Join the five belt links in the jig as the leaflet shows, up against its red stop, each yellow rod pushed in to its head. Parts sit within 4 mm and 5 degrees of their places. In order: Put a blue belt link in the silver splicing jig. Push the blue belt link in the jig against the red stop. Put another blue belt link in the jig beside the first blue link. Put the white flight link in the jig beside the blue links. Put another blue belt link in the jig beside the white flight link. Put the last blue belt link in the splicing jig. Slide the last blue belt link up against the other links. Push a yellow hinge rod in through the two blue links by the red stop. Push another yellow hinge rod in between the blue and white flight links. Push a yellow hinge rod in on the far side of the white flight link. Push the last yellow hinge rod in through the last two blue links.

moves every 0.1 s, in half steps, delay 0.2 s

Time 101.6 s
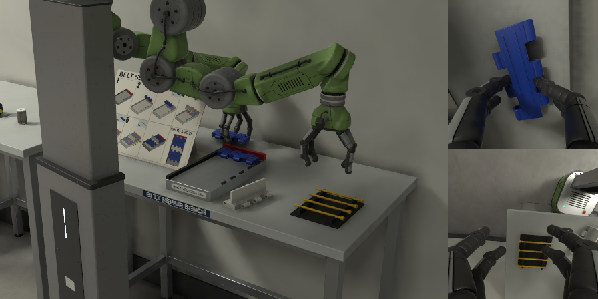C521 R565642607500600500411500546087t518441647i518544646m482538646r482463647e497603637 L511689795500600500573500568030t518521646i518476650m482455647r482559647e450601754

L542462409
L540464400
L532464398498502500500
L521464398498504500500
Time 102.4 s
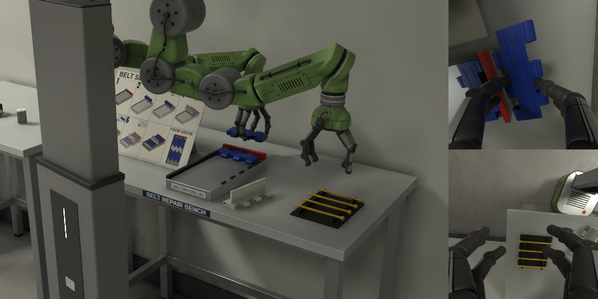C521 R565642607500600500411500546087t518441647i518544646m482538646r482463647e497603637 L524674755501600500575499566030t518521646i518476650m482455647r482559647e450605735

L460488398
L445500403
L435512409500502502500
L434528417
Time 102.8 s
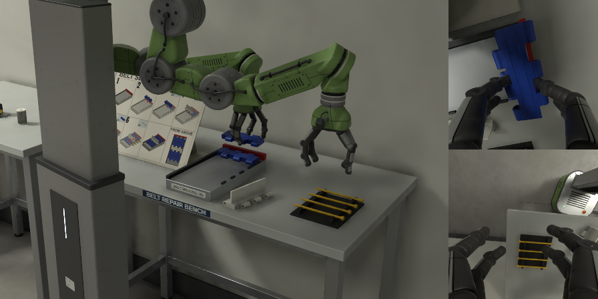C521 R565642607500600500411500546087t518441647i518544646m482538646r482463647e498603637 L518671733501600500576499565030t518521646i518476650m482455647r482559647e442608725

L438540426498502502500
L455544443498502502500
L471540463
L486522481
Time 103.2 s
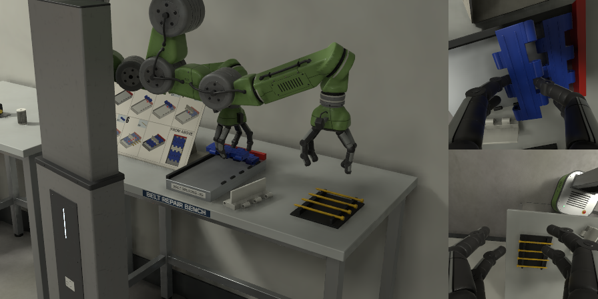C521 R564642607500600500411500546087t518441647i518544646m482538646r482463647e498603637 L505677716501600500577499564030t518521646i518476650m482455647r482559647e429614718

hold
hold
hold
L496502501497500504500
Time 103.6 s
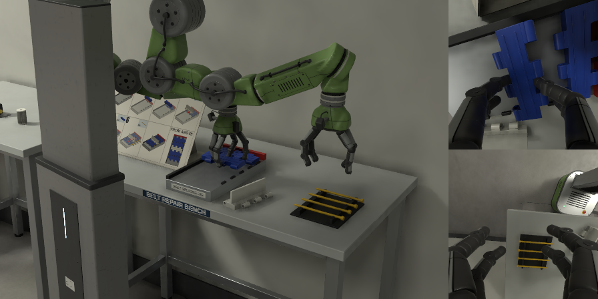C521 R565642607500600500411500546087t518441647i518544646m482538646r482463647e498603637 L503682712500600500577500563030t518521646i518476650m482455647r482559647e426616717

L496504499497500505500
L496506499497500505500
L496504499497500505500
L496502501
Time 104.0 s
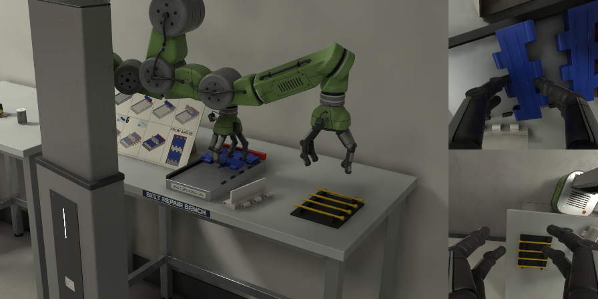C521 R564642607500600500411500546087t518441647i518544646m482538646r482463647e498603637 L503682712497600498577503563030t518521646i518476650m482455647r482559647e427616717

L493502503
L493502503
L496504501
L496510501
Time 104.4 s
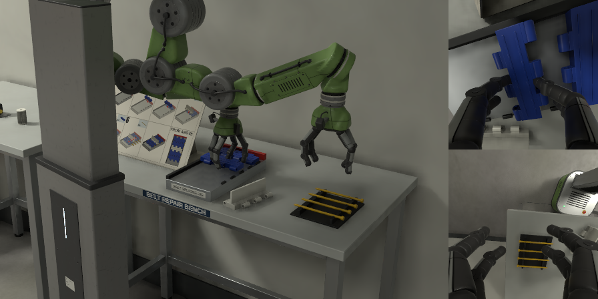C521 R565642607500600500411500546087t518441647i518544646m482538646r482463647e498603637 L502683712495600497577505563030t518521646i518476650m482455647r482559647e428616717

L496512501
L496510501t500502501
Lt500504501
Lt500504501
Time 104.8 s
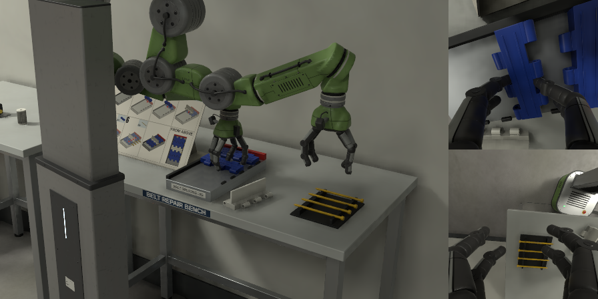C521 R565642607500600500411500546087t518441647i518544646m482538646r482463647e498603637 L502685712495600497577506563030t518521646i518476650m482455647r482559647e428617717

L496498499t500499499
Lt500511499i500489500
Lt500521498i500486501
Lt500523498i500485501
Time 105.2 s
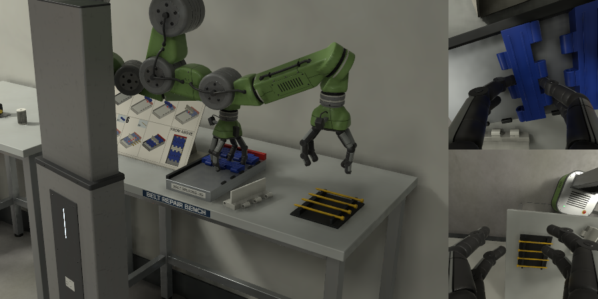C521 R564642607500600500411500546087t518441647i518544646m482538646r482463647e498603637 L502686712495600497577505563031t518529648i518482649m482455647r482559647e428617717

Lt500510499i500487500
Lt500495500i500490498
Lt500489501i500494498
Lt500490501i500498498
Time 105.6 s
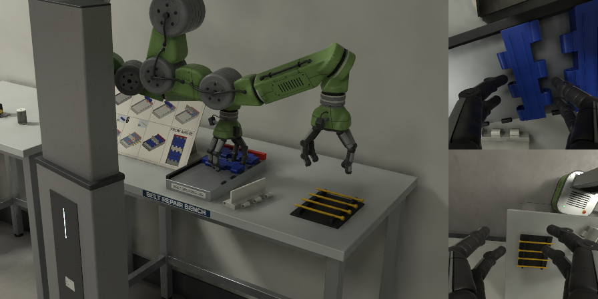C521 R565642607500600500411500546087t518441647i518544646m482538646r482463647e498603637 L502686712495600497577505563068t518550646i518466650m482455647r482559647e428617717

hold
Li500500499
hold
hold
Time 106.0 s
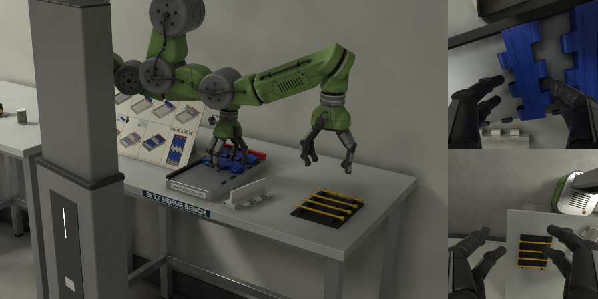C521 R565642607500600500411500546087t518441647i518544646m482538646r482463647e498603637 L502686712495600497577505563060t518538647i518463647m482455647r482559647e428617717

L498496500506500493500
L498494500511500486500
L498494502517500477500
L497492504522500472500
L501492506519500475500
